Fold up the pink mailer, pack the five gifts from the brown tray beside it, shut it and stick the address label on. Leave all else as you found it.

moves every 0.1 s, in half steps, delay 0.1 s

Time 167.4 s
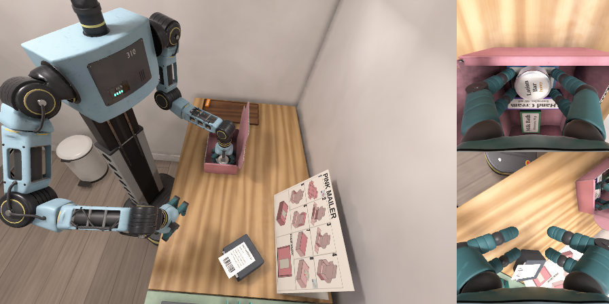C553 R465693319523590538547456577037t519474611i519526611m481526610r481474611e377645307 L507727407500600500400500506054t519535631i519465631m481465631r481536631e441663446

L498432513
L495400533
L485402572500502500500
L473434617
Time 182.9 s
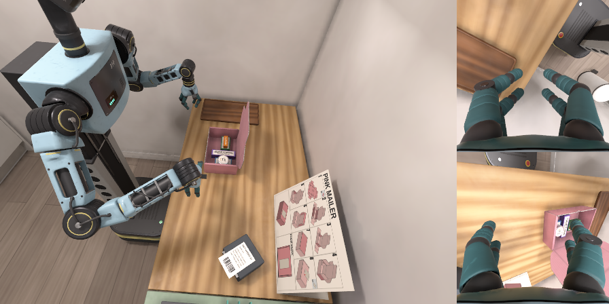C553 R478693359502590544505456590112t519434631i519566631m481565631r481434631e408659304 L460707486500600500409500458031t519524631i519477631m481477631r481523631e388678494

R556508509502460465500t500512500i500488500m500488500r500512500 L587484486469508457500e509496511
R580512514502442451500m500489500 L625478483454510450500
R589512515503436446500t500510499i500490499m500490499r500510499 L638476482452512457500
R591512516504436445500t500510499i500490499m500490499r500510499 L643476481452512475500
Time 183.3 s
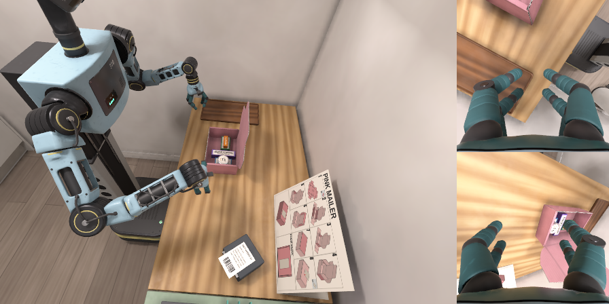C553 R487695361508588546477457587093t519446632i519555632m481554632r481445632e412660306 L474704484519597483409511461032t519524631i519476631m481476631r481524631e390678496

R590512513504436445500t500511500i500489500m500489500r500511500 L644474480452512489500
R590512513503436442500t500512500i500489500m500488500r500512500 L646472478453512502500
R590512513502436443500t500512500i500488500m500488500r500512500 L644472480454512507500
R594512515502438443500t500512500i500489500m500488500r500512500 L644474480456512508500
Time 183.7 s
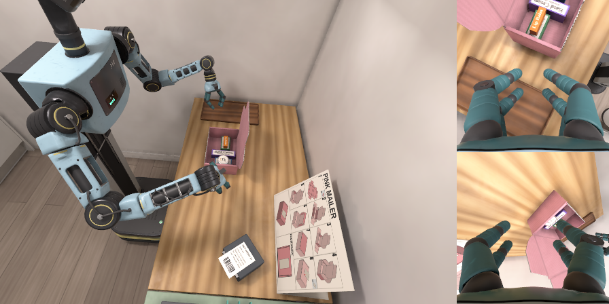C553 R502697363516583553436468570067t519460631i519543631m481541631r481458631e419660311 L498701480522587457407506465032t519524631i519476631m481476631r481524631e410677494

R592512517503442446500t500512500i500488500m500488500r500512500 L644476484459512506500
R589508522503454456500t500505500i500489500m500490500r500511500 L634488495471508504500
R584504526501470470500t500505500i500495500m500495500r500505500 L624500510483504500500
R564500524501482481500i500495500m500496500r500504500 L594506515493500500500
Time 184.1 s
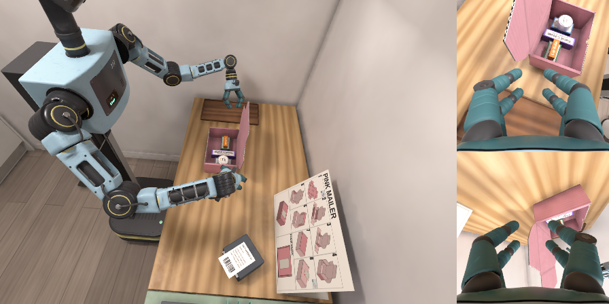C553 R518699367520577561411488544042t519471631i519530631m481529631r481471631e429659319 L522698478514577437404494471032t519524631i519476631m481476631r481524631e437665493

R538500516t500505499i500495499m500495499r500505499 L554502513
Rt500501500i500499500m500499500r500501500
Ri500499500r500501500
Rm500501500 L497498498
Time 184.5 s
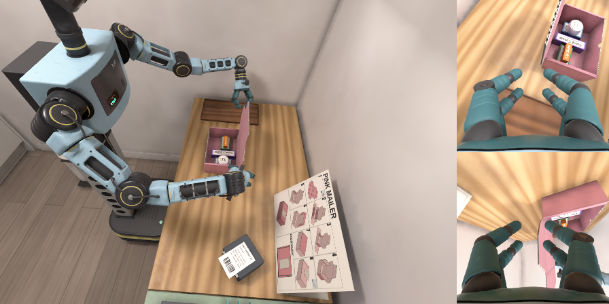C553 R524699369521576562408493539036t519474631i519526631m481526631r481474631e436656325 L531699480514575436404493471032t519524631i519476631m481476631r481524631e450650492

hold
hold
hold
R497498501
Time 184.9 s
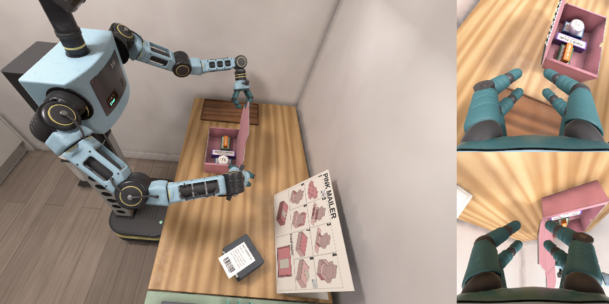C553 R525699369521576562408493540036t519474631i519526631m481526631r481474631e436656325 L532699480514575436405493471032t519524631i519476631m481476631r481524631e450650492

L494496498
R496496499 L492494497
R497496501
hold
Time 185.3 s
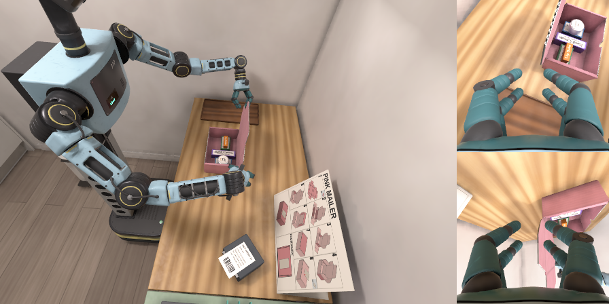C553 R524699369521576562408493540036t519474631i519526631m481526631r481474631e436656325 L531699479514576436405493471032t519524631i519476631m481476631r481524631e450651492

hold
hold
R499498519 L494498484
R499498538 L493498468
R502498554 L492498456
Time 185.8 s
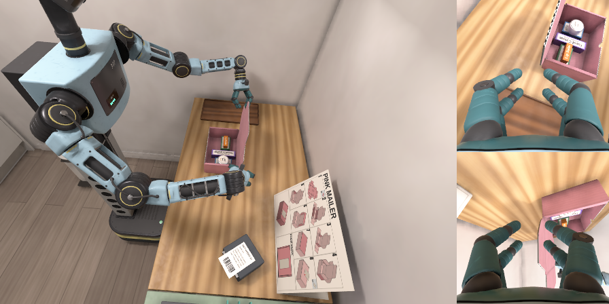C553 R525699370521576562408493540036t519474631i519526631m481526631r481474631e436656326 L531699479514576436405494471032t519524631i519476631m481476631r481524631e450651492

R501498559 L492498451
R503498560 L493498449
R503498560 L493498449
R501498559 L493498449
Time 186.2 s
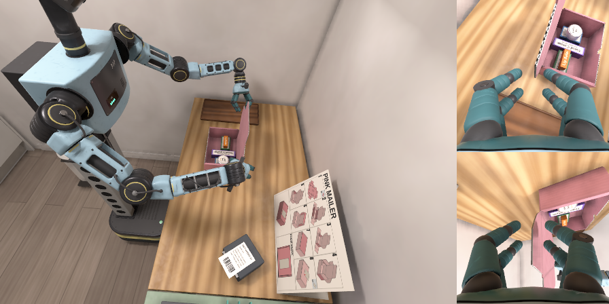C553 R525699379521576562408493539036t519474631i519526631m481526631r481474631e438656330 L531699471514576436405494471032t519524631i519476631m481476631r481524631e447656489

R501498556 L494498452
R499498540 L494498467
hold
hold
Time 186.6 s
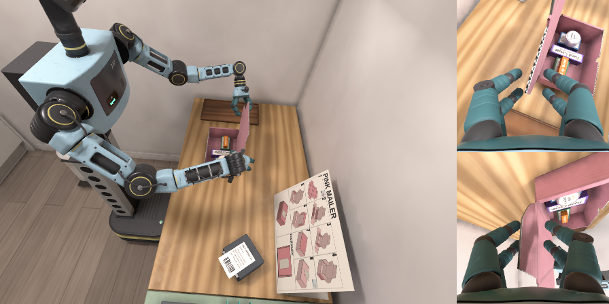C553 R526699389521576562408493540036t519474631i519526631m481526631r481474631e440656334 L530698464514576436405494471032t519524631i519476631m481476631r481524631e446659486

hold
L498498499
hold
hold
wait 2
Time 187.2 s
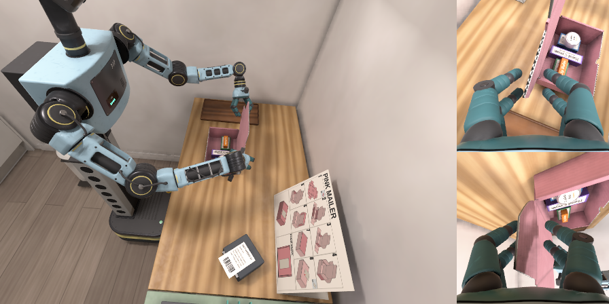C553 R526699389521576562408493540036t519474631i519526631m481526631r481474631e440656335 L530699463514575436405494471032t519524631i519476631m481476631r481524631e446659486

hold
R498500499
hold
hold
R497498498
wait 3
Rt500505500i500495500m500495500r500505500 Lt500496500i500505500m500506500r500496500
hold
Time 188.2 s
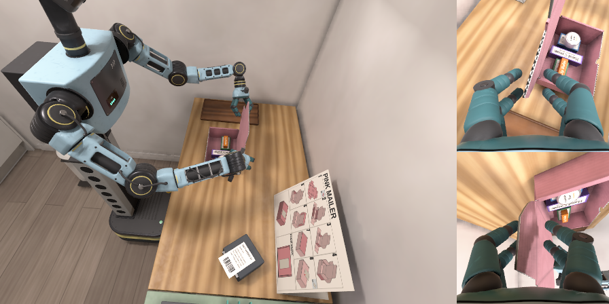C553 R526699389521576562408493540036t519474631i519526631m481526631r481474631e440656335 L530699463514575436405494471032t519524631i519476631m481476631r481524631e446659486

Rt500505500i500495500r500505500 Lt500496500i500505500r500496500
Rt500505500i500495500m500495500r500505500 Lt500496500i500505500m500506500r500496500
Rt500505500i500495500m500495500r500505500 Lt500496500i500505500m500505500r500496500
Rt500505500i500495500r500505500 Lt500496500i500505500m500506500r500496500
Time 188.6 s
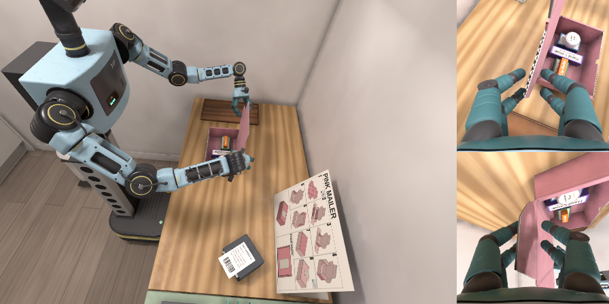C553 R526699389521576562408493540023t519481631i519520631m481520631r481480631e440656335 L530699463514575436405493471020t519518631i519482631m481483631r481519631e446659486

Rt500505500i500495500m500495500r500505500 Lt500496500i500505500m500506500r500496500
R497498498t500505500i500495500m500495500r500505500 Lt500496501i500505500m500506500r500496501
Rt500505500i500495500r500505500 Lt500496500i500505500m500501499r500496500
Rt500501500i500495500m500495500r500505500 Lt500501500i500505500r500496500
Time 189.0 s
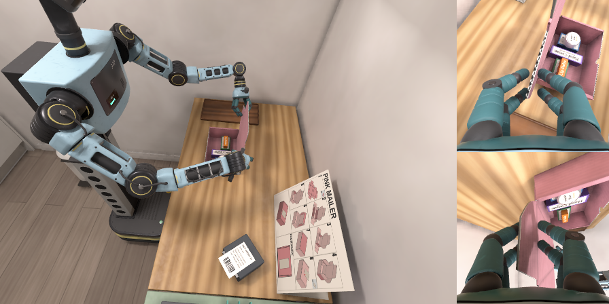C553 R526699389521576562408493540012t519486631i519514631m481515631r481486631e440656335 L530699463514575436405494471010t519514631i519488631m481488632r481515631e446659486

Rt500499500i500495500m500495500r500505500 Li500505500r500495500
Ri500495500m500495500r500505500 Li500505500r500495500
R497498501i500495500m500501500r500505500 Li500505500r500495500
Ri500495500r500505500 Lm500500501r500495500
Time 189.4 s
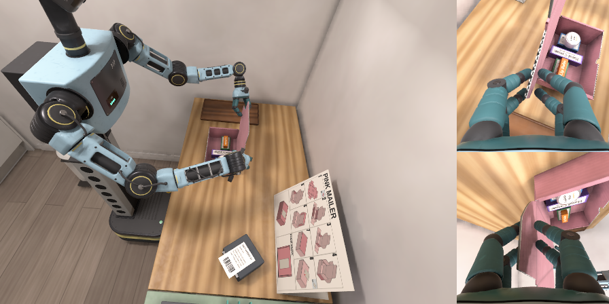C553 R526699389521576562408493539007t519486632i519509631m481512632r481491631e440656334 L530699463514575436405494471006t519515631i519493631m481487631r481510631e446659486

Rt500510496i500489495m500487495r500510495 Lm500500501r500495500
Rt500517492i500479487m500475487r500521487 Lt500495498i500507496m500507497r500494497
Rt500522488i500473480m500467479r500528479 Lt500486494i500519489m500520490r500483490
R496498499m500469480 Lt500480490i500528480m500530482r500474481
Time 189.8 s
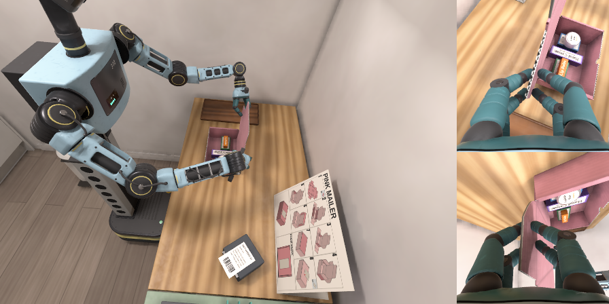C553 R526699389521576562408493539000t519489630i519503629m481510630r481496630e440656335 L530699463514575436405493471000t519512630i519497630m481489630r481504630e446659486

Rt500519490i500475482r500527481 Lt500480490i500529480m500530482r500472481
R494498498m500470481 Li500528480
R493498500 Lt500482491r500474482
Le503492509
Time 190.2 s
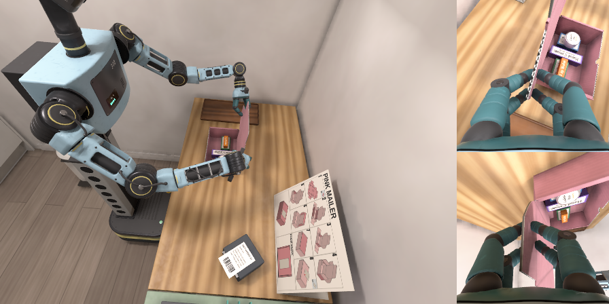C553 R526699389521575562408493539000t519490630i519503629m481509630r481496630e440657335 L530699463514575436404493471000t518511629i519498630m481490630r481504629e446659486

Le502492518
L485496497503482499500e468522529
R496498499 L463496490504454501500e419566527
R494496498 L442494482506428499500
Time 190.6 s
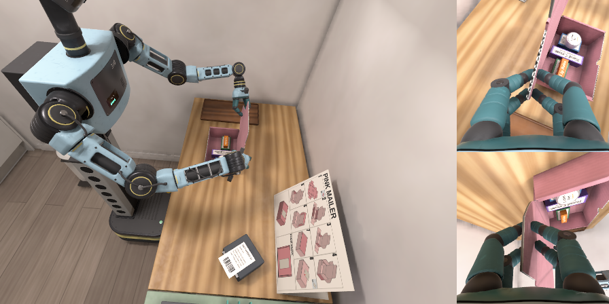C553 R525699390521575562408493539000t519490630i519503629m481509630r481496630e439657334 L530699463517576438406494467000t518511629i519498630m481490630r481504629e445659488

L435494471506408499500
L443496459506394499500
L457496449506384499500
R498498503 L468498444504380498500
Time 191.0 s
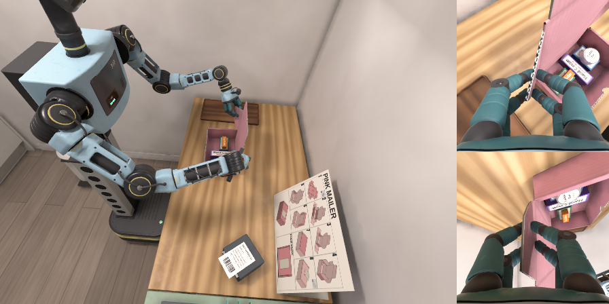C553 R525699389521576562408493540000t519490630i519503629m481509630r481496630e439657334 L521698460545579458435497424000t518510629i519497630m481490630r481503629e425674489

L480498440505378496500
L487498441507382497500
L495498453505412496500
L499498470504450498500
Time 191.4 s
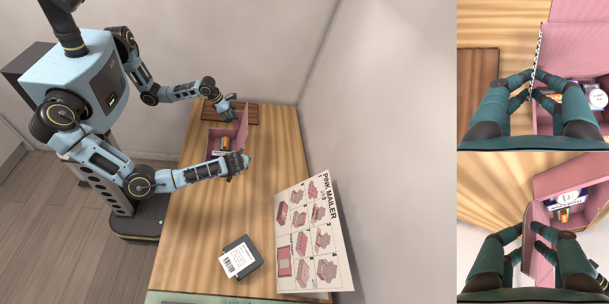C553 R525699389521576562408493540000t519490630i519503629m481508630r481496630e439657334 L518698453561579498497500400000t518509628i519496630m481491630r481503629e414681472

L499498487
hold
hold
hold
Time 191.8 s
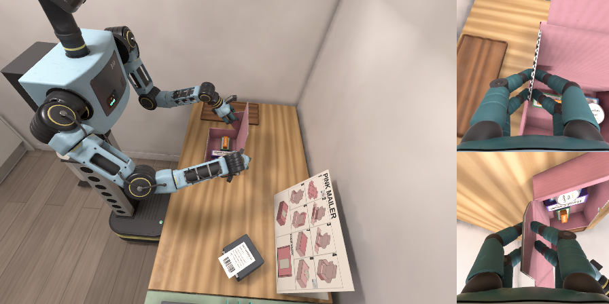C553 R525699389521576562408493540000t519490630i519503629m481508630r481496630e439657334 L518698451561579509512501401000t518508628i519496631m481491630r481503629e414680464

Ri500476483r500528480 L496496495500504500500t500486493m500527484r500475483
L489490502498518499500t500493497i500515492m500514493r500487493
L479476510498532499500t500501500i500499500m500499500r500501500
L454444517500548500500t500503500i500498500m500497500r500502500
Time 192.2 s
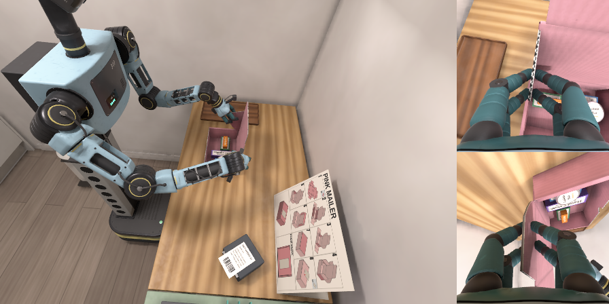C553 R525699389521576562408493540000t519490630i519503629m481509630r481496630e439657334 L518697451561579506508501400000t518508629i519494631m481490630r481504629e414680464

L435416517507556500500t500505500i500497500m500496500r500504500
L438404492523572501500t500513501i500484499m500488500r500516500
L457410461542584499500t500511502i500482498r500518501
L479422435554594498500t500509502i500484497
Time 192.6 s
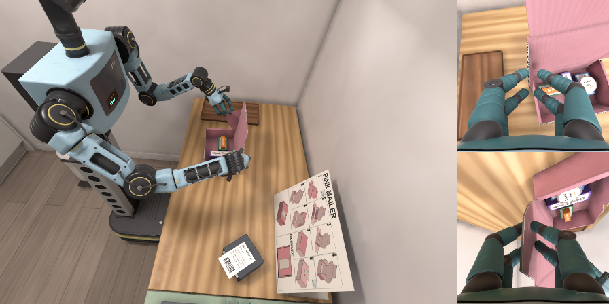C553 R525699390521576562408493539000t519490630i519503629m481509630r481496630e439657334 L509685452561579491476507403018t518517629i519483632m481483630r481513630e411681473

L494432421562596498500i500494499r500507501
R500498500 L502436412563596497500t500502501i500500501
L509438405563596497500i500503501m500499501
L521440391560594497500t500501500r500501500
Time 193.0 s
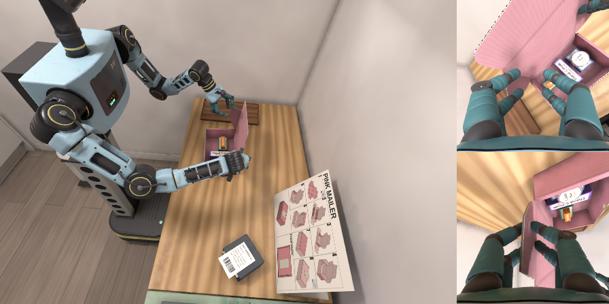C553 R525699389521576562408493539000t519490630i519503629m481509630r481496630e439657334 L509672437555582487428540443033t518523631i519475631m481476631r481523631e429674479

L531442376560592497500
L540444367558588496500
L540448370554582496500
L527460407538560497500
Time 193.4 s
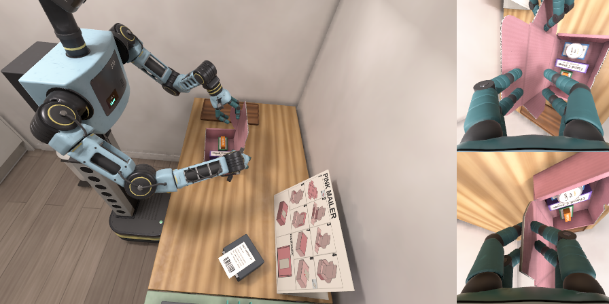C553 R525699390521576562408493539000t519490630i519503629m481509630r481496630e439657334 L514665419551586489414550493032t518524631i519476631m481476631r481524631e443664473

L513476449
hold
hold
hold
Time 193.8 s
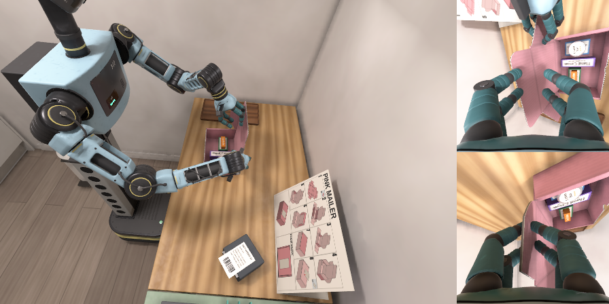C553 R525699389521576562408493539000t519490630i519503629m481509630r481496630e439657334 L517661410549587491415550517032t518524631i519476631m481476631r481524631e451655466

hold
hold
hold
Rt500518491i500477484m500470480r500528479 L498500503
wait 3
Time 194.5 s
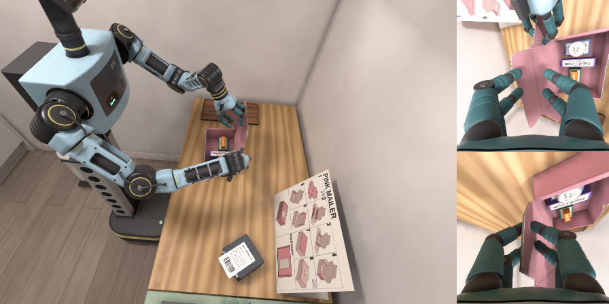C553 R525699389521576562408493539000t518490630i519503629m481509630r481496630e439657334 L517661410549587490415550517032t518524631i519476631m481476631r481524631e451656466

L520502499500496500500
L543506498500494500500
L558514496500490500500
L556522497500490500500
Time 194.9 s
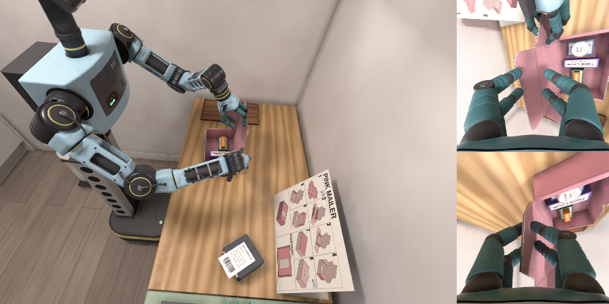C553 R525699389521576562408493539000t518490630i519503629m481509630r481496630e439657334 L521662409549587491415550515032t518524631i519476631m481476631r481524631e452654465

L537536499
L514546500
L482538502
L456522504
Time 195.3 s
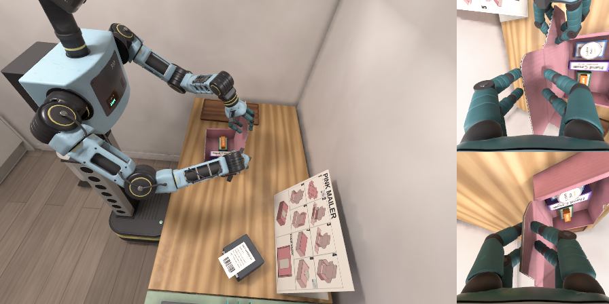C553 R525699389521576562408493539000t518490630i519503629m481509630r481496630e439657334 L527669409549587493414549512032t518524631i519476631m481476631r481524631e452654463

L437510503499500497500e479530524
L431512502499500494500
L432526500500500493500
L437540500500500490500i500505499
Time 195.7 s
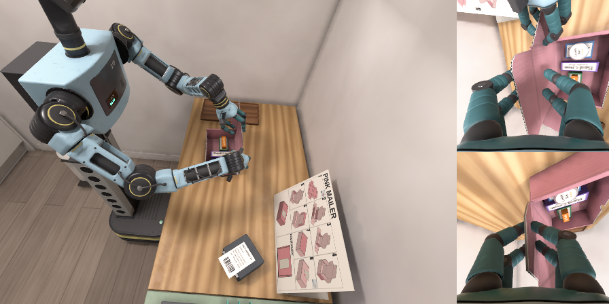C553 R525699390521575562408494539000t518490630i519503629m481510630r481497629e439657334 L518670409551585493415552511037t518524631i519471632m481476631r481524631e449658466

Ri500477485m500468479r500526481 L446556502498500484500i500508498
L457568502497500479500i500511498
Ri500476484r500524483 L472578503496500473500i500513498m500503499
L486584503497500469500i500515498
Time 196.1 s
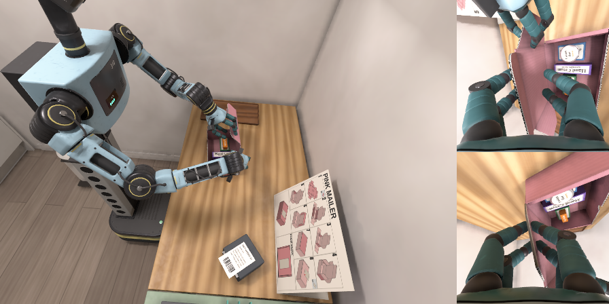C553 R524699390521575563408494539000t518490630i519503630m481511630r481498628e439657334 L510678409560579492421561510040t518524631i519468632m481472632r481524631e442665472

L504584501495500465500i500515498m500505499
L516580501494500462500i500513498m500506499
L526570501493500461500i500510498m500508499
L530562501494502462500i500500501m500512498
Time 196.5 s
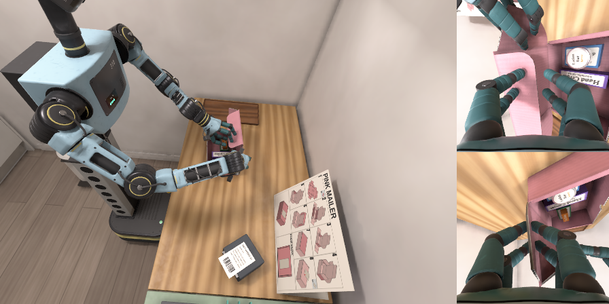C553 R525699389521575562408494539000t518490630i519503629m481508630r481495629e439657334 L512691409577563490438578508025t518524631i519483630m481470631r481524631e432672479

Ri500476483r500528480 L532546503495502468500i500494501m500512498
L528532502495502475500i500493501m500510498
L519520501m500506499
Rr500527481 L506508502i500497500m500503500
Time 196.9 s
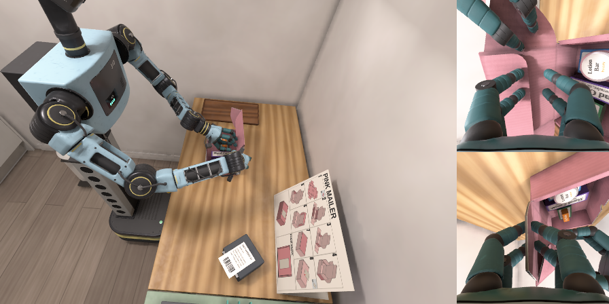C553 R525699389521576562408493540000t518490630i519503629m481508630r481495630e439657334 L517697409586550488451587507030t518524631i519478631m481481629r481524631e429674480

L482486502500500500500m500500501
L459468503501500506500m500498502e498498513
Rr500529480 L460468502m500496502
L474478502m500494502
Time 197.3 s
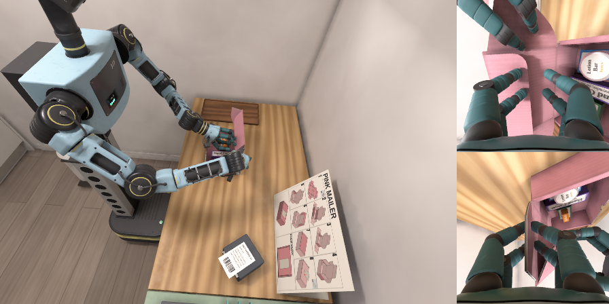C553 R525699389521576562408493540000t518490630i519503629m481508630r481495630e439657334 L512694409585551488450586506032t518524631i519476631m481482630r481524631e428674482

Lm500494502
Lm500494501
Lm500495501
Lm500495501
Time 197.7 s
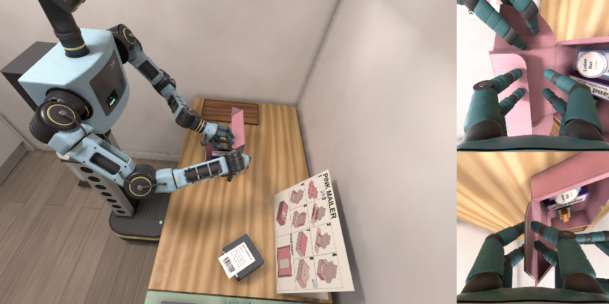C553 R525699389521576562408493540000t518490630i519503629m481508630r481495630e439657334 L511693409585551488449586507032t518524631i519476631m481477631r481524631e428674482

hold
Rt500510496i500486492m500482491r500517491 L490490515501500506500
Rt500501499i500499499m500498499r500502499 L471468546503500514500
Rt500498500i500502500m500502500r500498500 L457454584504500519500
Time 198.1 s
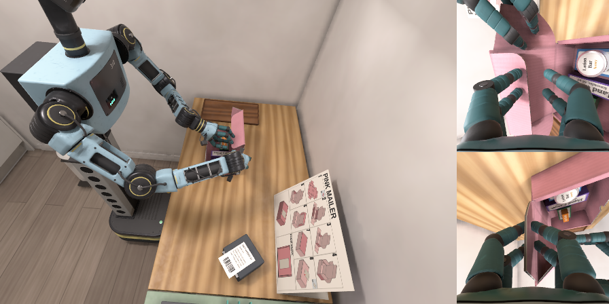C553 R525699389521576562408493539000t518490630i519503629m481508630r481494630e439657334 L511692410584552489448585507032t518524631i519476631m481474632r481524631e428674482

Rt500496500i500504500m500504500r500496500 L457452621502500518500
Rt500497500 L463462644503500517500m500501499
Ri500503500 L467468654502500516500m500502499e463448632
R497498498 L480474658504502519500m500503499
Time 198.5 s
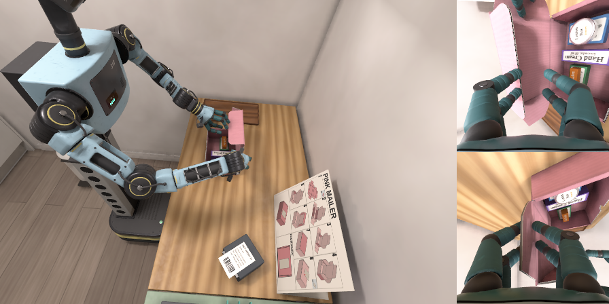C553 R525699390521576562408493539007t518485630i519507629m481512630r481491630e439657334 L503685432578562489439579508032t518524631i519476631m481474631r481524631e422669502

R495498489500498500500r500499500 L498478656505504525500
R494498484500494500500 L529486650507510532500
R493498478500494500500 L562496639511516541500
R494498477500492500500t500501499 L573498610509516540500
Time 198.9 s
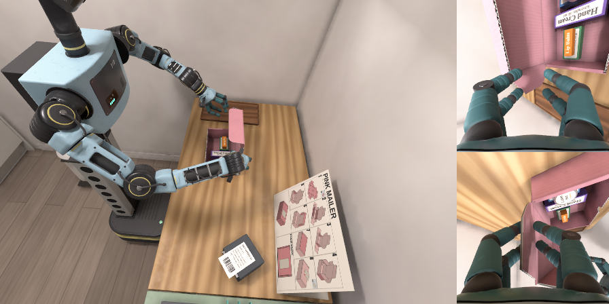C553 R524698388520576562408493538008t518484630i519508629m481512630r481490630e439657334 L504683454568572488429569513032t518524631i519476631m481476631r481524631e419659517

R494498477 L553496568505512528500
R495500479500494500500 L524496529
R493498486 L504496508
hold
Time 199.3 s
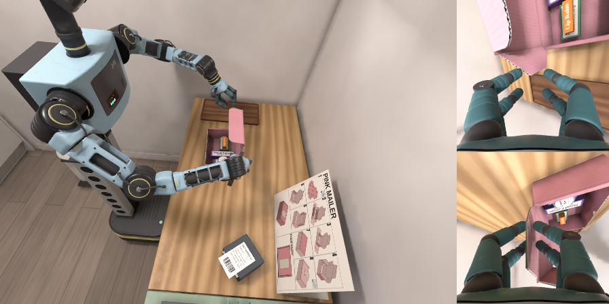C553 R524699385518576563406493535007t518485630i519508629m481512630r481490630e439656332 L513684466556582486420557520032t518524631i519476631m481476631r481524631e423651521

hold
hold
hold
hold
